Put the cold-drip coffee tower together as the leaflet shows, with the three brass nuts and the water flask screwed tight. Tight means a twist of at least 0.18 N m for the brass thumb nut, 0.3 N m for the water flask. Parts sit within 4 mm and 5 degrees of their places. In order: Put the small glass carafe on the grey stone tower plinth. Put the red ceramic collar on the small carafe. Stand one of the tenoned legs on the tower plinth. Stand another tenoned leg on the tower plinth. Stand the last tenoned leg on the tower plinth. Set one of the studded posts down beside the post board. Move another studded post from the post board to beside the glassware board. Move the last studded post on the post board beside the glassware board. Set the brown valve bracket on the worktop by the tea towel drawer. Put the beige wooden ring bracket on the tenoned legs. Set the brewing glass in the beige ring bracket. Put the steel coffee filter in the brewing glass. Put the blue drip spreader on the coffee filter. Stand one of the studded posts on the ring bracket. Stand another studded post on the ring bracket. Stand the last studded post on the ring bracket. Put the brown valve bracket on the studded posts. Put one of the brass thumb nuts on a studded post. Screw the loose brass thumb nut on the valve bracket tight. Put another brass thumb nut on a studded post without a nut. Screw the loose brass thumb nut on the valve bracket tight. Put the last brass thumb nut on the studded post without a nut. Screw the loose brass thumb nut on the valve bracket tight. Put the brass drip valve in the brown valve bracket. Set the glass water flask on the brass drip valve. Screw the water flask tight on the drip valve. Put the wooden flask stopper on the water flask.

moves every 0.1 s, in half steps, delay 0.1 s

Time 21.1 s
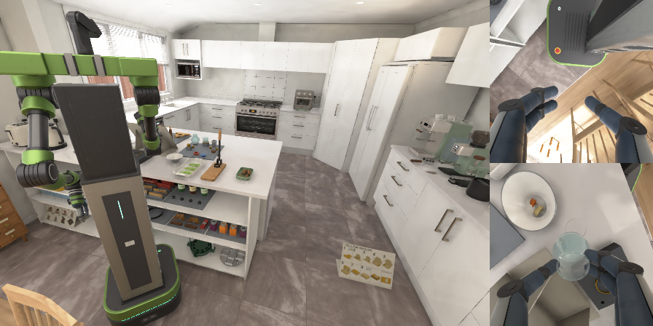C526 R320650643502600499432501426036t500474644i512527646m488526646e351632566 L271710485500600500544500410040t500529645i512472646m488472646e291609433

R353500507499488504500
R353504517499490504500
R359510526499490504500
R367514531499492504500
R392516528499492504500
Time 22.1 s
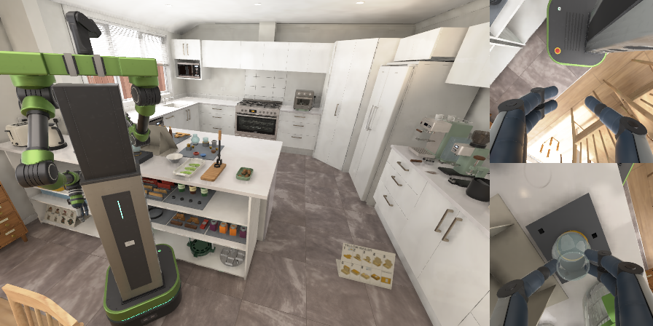C526 R278654650500600497440498420036t500474644i512527646m488526646e328620579 L271710485500600500544500410040t500529645i512472646m488472646e291609433

R496502499
hold
R499498497
R501498498500498500500
hold
Rt500528489i500474490
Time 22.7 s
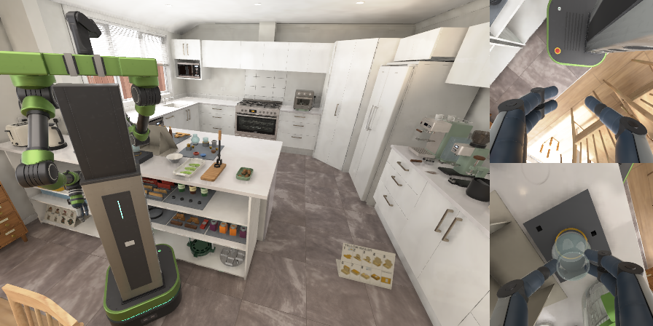C526 R277655651500600497441498420036t500474644i512527646m488526646e327620580 L271710485500600500544500410040t500529645i512472646m488472646e291609433

hold
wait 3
R504498500
hold
hold
R503512499501500503500
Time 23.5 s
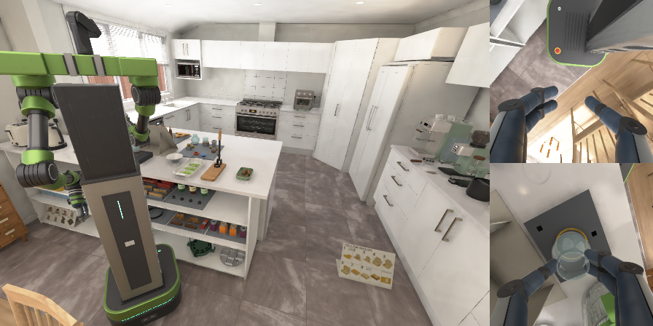C526 R277655651500600497441498419036t500474644i512527646m488526646e327620580 L271710485500600500544500410040t500529645i512472646m488472646e291609433

R503526499
R503536499
R503536499501500503500
R501530498
R501524496
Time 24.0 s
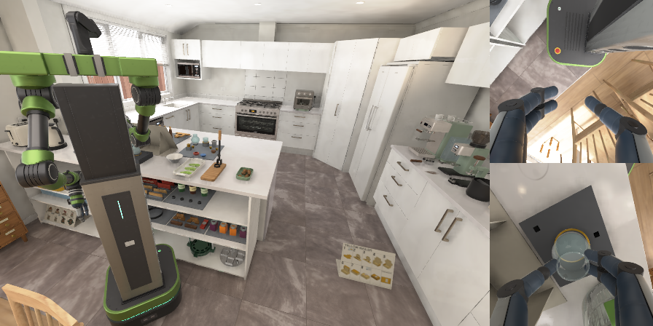C526 R277660651499600497441497419036t500474644i512527646m488526646e328621579 L271710485500600500544500410040t500529645i512472646m488472646e291609433

R501516496
hold
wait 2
Rt500522493i500480493m500481493
Rt500508498i500493498m500493498
Rt500499500i500501500m500501500
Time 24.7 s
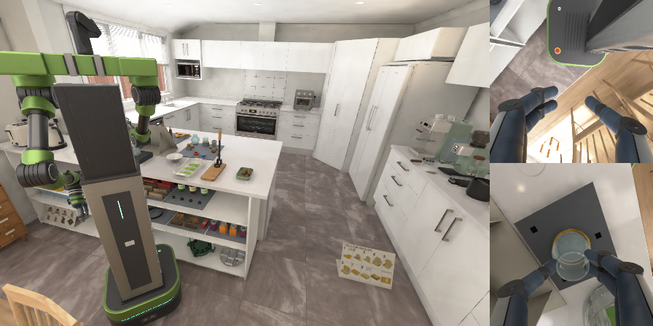C526 R277663651498600498441497419037t500473645i512528646m488527646e329621578 L271710485500600500544500410040t500529645i512472646m488472646e291609433

Rt500498500i500502500m500502500
Rt500497500i500503500m500503500
Rt500497500i500504500m500504500
Rt500487500i500511500m500512500
Rt500487500i500512500m500512500
hold
Rt500496500
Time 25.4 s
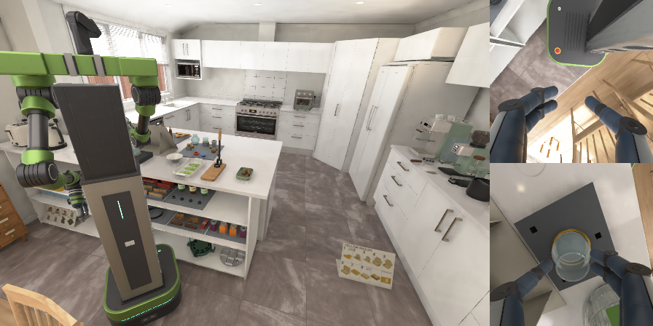C526 R277663651498600498441497419060t500461645i512538646m488538646e329621578 L271710485500600500544500410040t500529645i512472646m488472646e291609433

Rm500502500
Rt500499501
R503494499t500496500i500504500m500504500
R503468499t500494500i500506500m500506500
R510442497t500495500
R542432486500502500500
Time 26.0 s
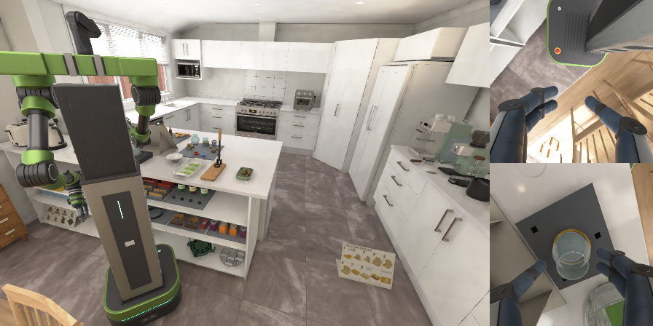C526 R277661651498600498441497419076t500453645i512546646m488546646e329621578 L271710485500600500544500410040t500529645i512472646m488472646e291609433

R579442473500504500500
R616466466500506500500
R635486467500508500500
R646504474500508500500
R648512479500508500500
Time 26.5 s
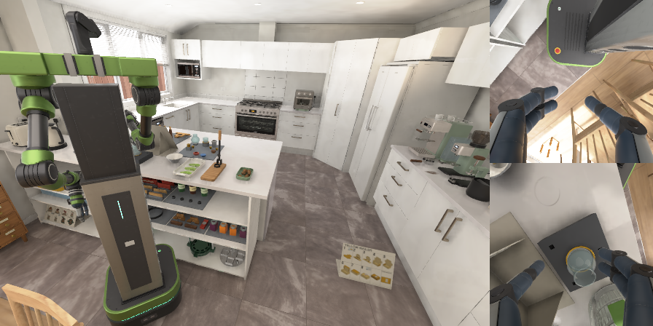C526 R294653646498600498439497421080t500451645i512548646m488547646e337626574 L271710485500600500544500410040t500529645i512472646m488472646e291609433

R649518488501508498500
R650520497499508497500
R649522505499508497500
R648524511499508497500
R649524516501506498500
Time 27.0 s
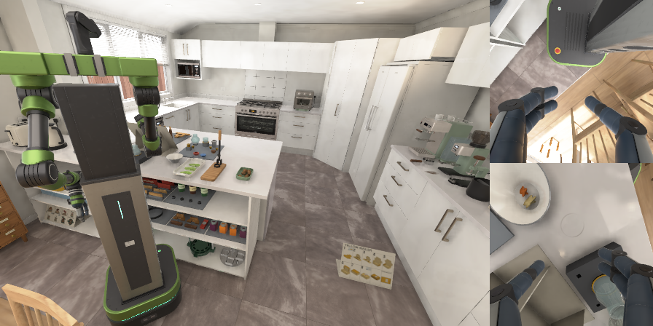C526 R323656645498600498435497424080t500451645i512548646m488547646e352633565 L271710485500600500544500410040t500529645i512472646m488472646e291609433

R648522522501506498500
R646522532
R643522541501504496500
R640522549
R638524554
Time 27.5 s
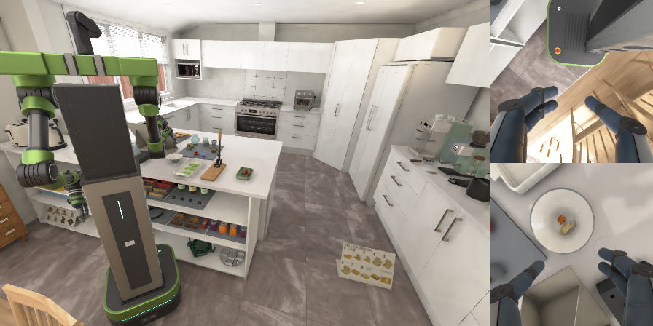C526 R351661650498600498432497427080t500451645i512548646m488547646e360635560 L271710485500600500544500410040t500529645i512472646m488472646e291609433

R637522561
R636522564501500496500
R634522570501496496500
R628526572501494496500
R620530577503492499500
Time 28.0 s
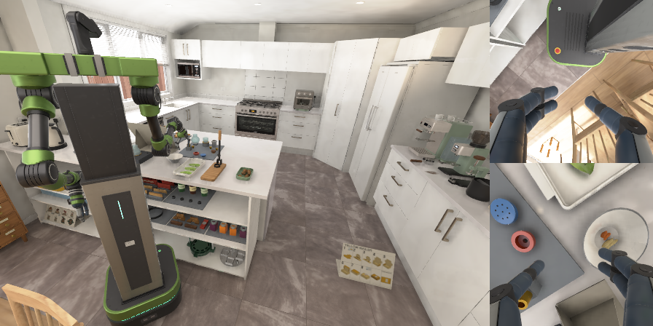C526 R378666662500600498432498426080t500451645i512548646m488547646e365633567 L271710485500600500544500410040t500529645i512472646m488472646e291609433

R608532579503490499500
R586534566504488500500
R560532550504486500500
R536526529504488500500
R519516516
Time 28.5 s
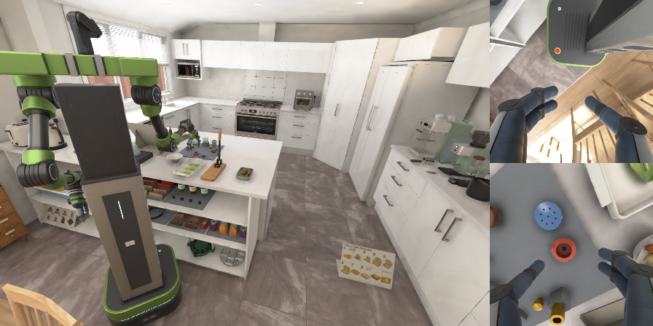C526 R396672675500600499438499421080t500451645i512548646m488547646e371629578 L271710485500600500544500410040t500529645i512472646m488472646e291609433

R512508509502494501500
hold
hold
hold
hold
hold
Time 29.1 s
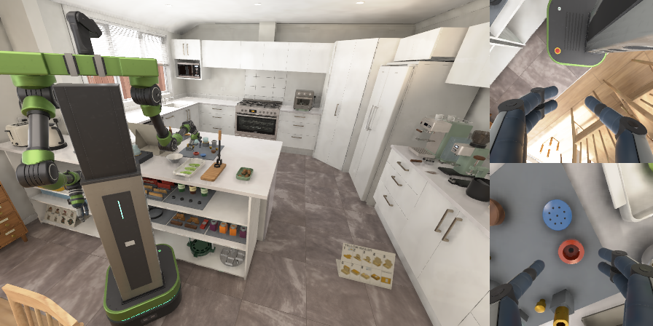C526 R399674677499600500441499419080t500451645i512548646m488547646e372629579 L271710485500600500544500410040t500529645i512472646m488472646e291609433

hold
hold
R497498497
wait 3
R498518499
R497536501503500499500
R497550501
R499552502
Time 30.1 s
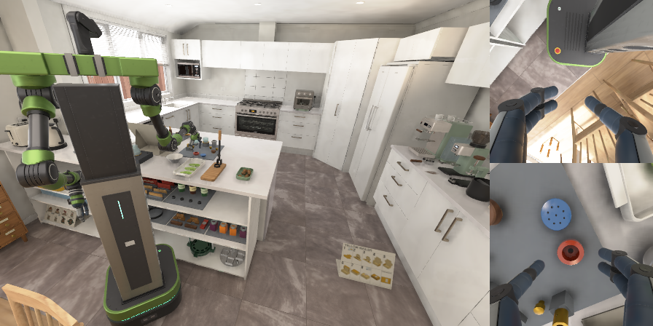C526 R398676677500600500441499419080t500451645i512548646m488547646e372629579 L271710485500600500544500410040t500529645i512472646m488472646e291609433

R500546500
R500538500
R501524498
hold
hold
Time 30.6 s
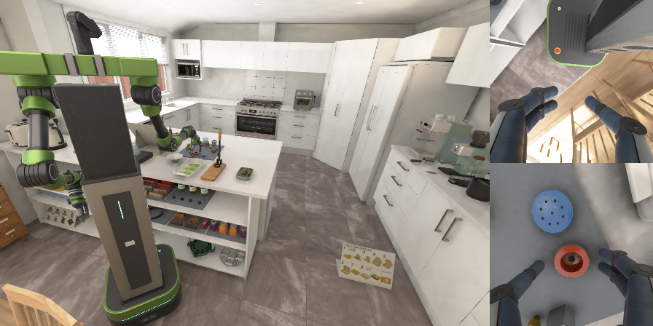C526 R398685678500600500441500419080t500451645i512548646m488547646e372629578 L271710485500600500544500410040t500529645i512472646m488472646e291609433

R499500497t500505500i500495500m500495500
hold
Rt500505500i500494500m500495500
Rt500505500i500495500m500495500
Rt500505500i500495500m500495500
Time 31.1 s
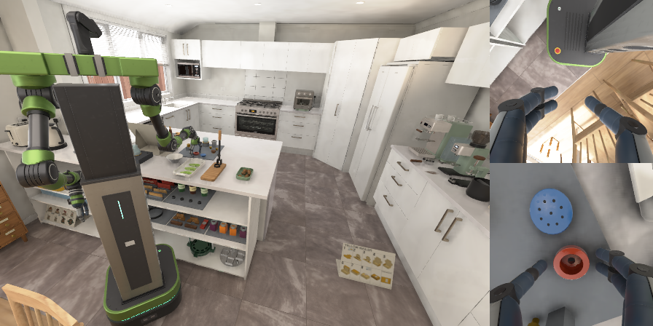C526 R398686678500600501441500419071t500455645i512543646m488543646e372629578 L271710485500600500544500410040t500529645i512472646m488472646e291609433

Rt500505500i500495500m500495500
Rt500505500i500495500m500495500
Rt500505500i500495500m500495500
Rt500505500i500495500m500495500
Rt500505500i500495500m500495500
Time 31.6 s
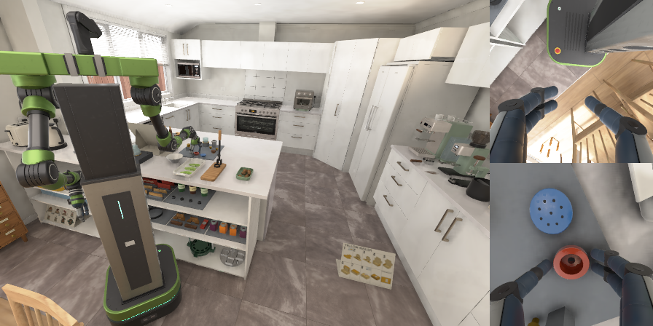C526 R398686678500600501441500419056t500463645i512536646m488536646e372629578 L271710485500600500544500410040t500529645i512472646m488472646e291609433

Rt500505500i500495500m500495500
Rt500505500i500495500m500495500
Rt500505500i500495500m500495500
Rt500505499
Rt500517495i500487497m500487497
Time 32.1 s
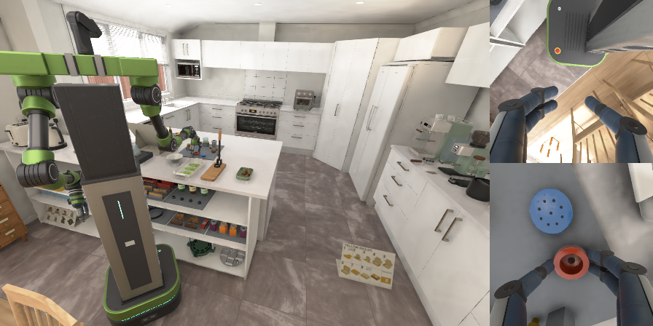C526 R398686678500600501441500419045t500469646i512531647m488530647e372629578 L271710485500600500544500410040t500529645i512472646m488472646e291609433

Rt500528489i500478493m500478493
Rt500531487i500475492m500475492
Rt500531488i500474492m500474492
Rt500530488
hold
R501494498m500474491
R501480498
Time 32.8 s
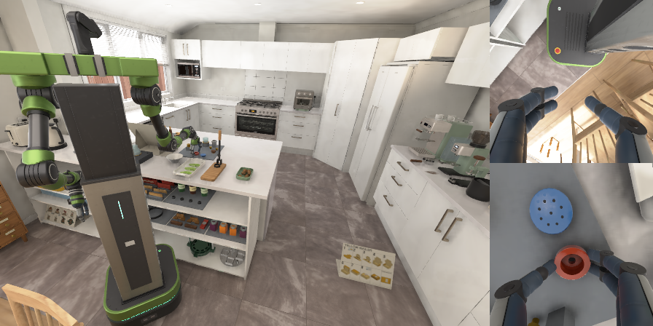C526 R398686678500600501441500419041t500472644i512530646m488530646e372629578 L271710485500600500544500410040t500529645i512472646m488472646e291609433

R501462498
R499450497
R497446497
R497460497
hold
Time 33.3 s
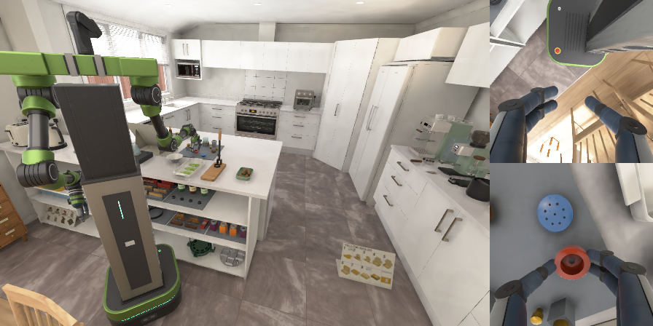C526 R398680677500600501441501419041t500472644i512530646m488530646e372629578 L271710485500600500544500410040t500529645i512472646m488472646e291609433

R499490497
hold
hold
hold
R486474486500502500500
R469450470500504500500
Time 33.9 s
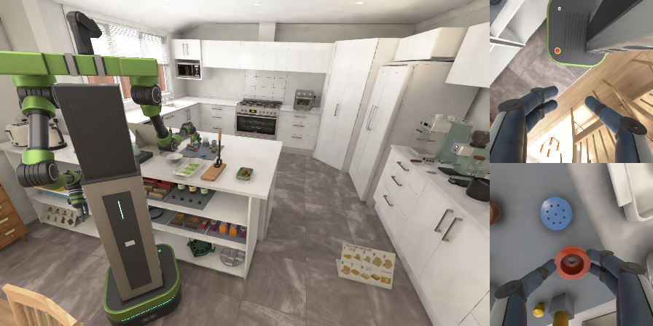C526 R398677677500600501441500419041t500472644i512530646m488530646e372629578 L271710485500600500544500410040t500529645i512472646m488472646e291609433

R443436449
R419438434497504501500
R401446424
R386452423
R379458424497502501500
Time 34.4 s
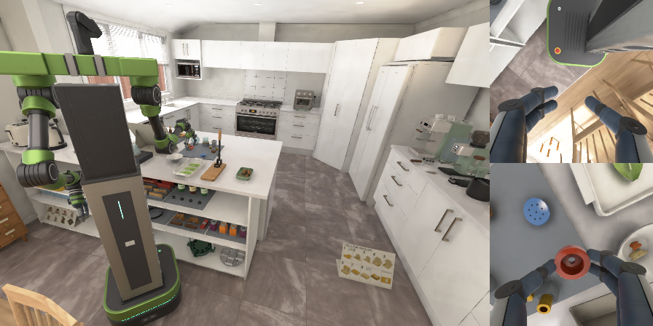C526 R387667669500600501439500421041t500472644i512530646m488530646e368632571 L271710485500600500544500410040t500529645i512472646m488472646e291609433

R376462427t500529489i500473491
R375466431497504501500
R371468434
R369472440
R368474448499502502500
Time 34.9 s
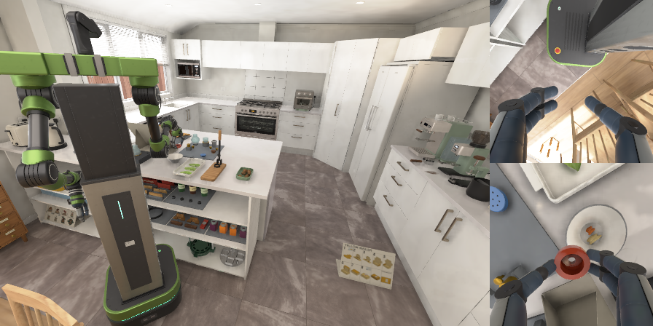C526 R364660655500600500438500422041t500472644i512530646m488530646e363634562 L271710485500600500544500410040t500529645i512472646m488472646e291609433

R366474453
R361474460497504501500
R359474466
R356476473
R357476480
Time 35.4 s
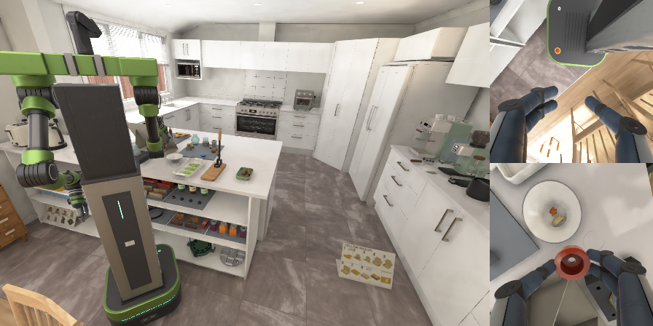C526 R337655647499600499436499423041t500472644i512530646m488530646e357634561 L271710485500600500544500410040t500529645i512472646m488472646e291609433

R357478487
R358480494499500502500
R358482500
R358484506499498502500
R358486511499496502500
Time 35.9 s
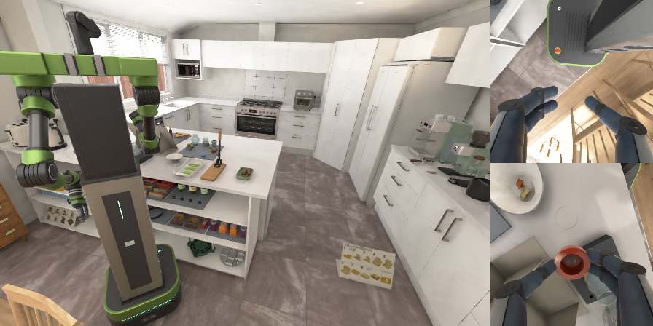C526 R309651645499600499436499423041t500472644i512530646m488530646e345630569 L271710485500600500544500410040t500529645i512472646m488472646e291609433

R360492518499494502500
R369496521499494502500
R395506521499492502500
R425512520
R456514513499494502500
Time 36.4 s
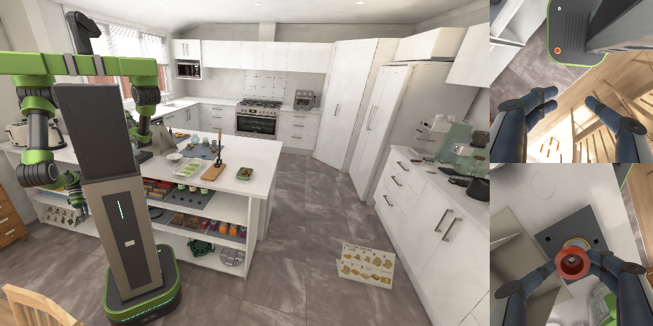C526 R283650649499600498439498421041t500472644i512530646m488530646e330622578 L271710485500600500544500410040t500529645i512472646m488472646e291609433

R475512509
R488506504
R493504502
R497502501502498501500
R498500499
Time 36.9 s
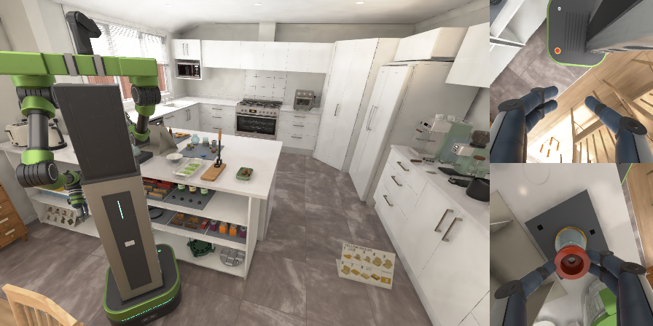C526 R277652651499600498441497420041t500472644i512530646m488530646e326619580 L271710485500600500544500410040t500529645i512472646m488472646e291609433

hold
hold
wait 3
R504498500
hold
R507498498
